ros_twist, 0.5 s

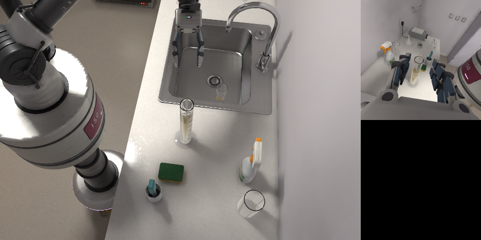R 453 181 1290, 11 -90 -42, -99 -12 0, 60. Camera 507 -428 2045, -6 46 -89, 99 13 0

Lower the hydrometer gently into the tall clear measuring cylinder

finished: true
